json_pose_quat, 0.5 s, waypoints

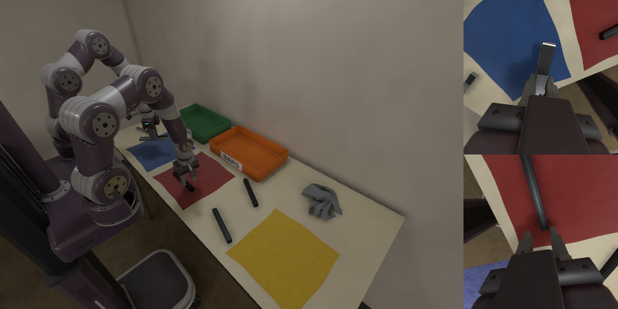R 355 -67 76, 1 13 -99, 100 -7 0, 38. L 380 265 134, 0 0 -100, -63 -77 0, 21. Base. Camera 41 -716 760, 52 59 -62, 73 -68 -3
{"right": {"position": [0.355, -0.067, 0.076], "rotation": [0.043, -0.731, -0.680, -0.046], "gripper": 0.038}, "left": {"position": [0.380, 0.265, 0.134], "rotation": [0.002, 0.942, -0.337, 0.000], "gripper": 0.021}, "base": [0.000, 0.000, 0.000]}

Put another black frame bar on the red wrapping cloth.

{"right": {"position": [0.347, -0.165, 0.082], "rotation": [0.022, -0.758, -0.651, -0.029]}, "left": {"gripper": 0.012}}
